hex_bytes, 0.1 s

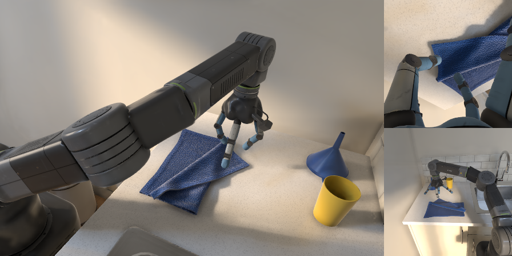R 143 425 551, -1 100 0, -93 0 37, 40, tips 0 -28 147, 114 0 129, 0 28 147, -114 0 129. Camera 1414, 3 57 82, 100 -5 0

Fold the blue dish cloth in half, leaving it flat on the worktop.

7FB8047FF800800800BBF800800800800800800800800800800800800
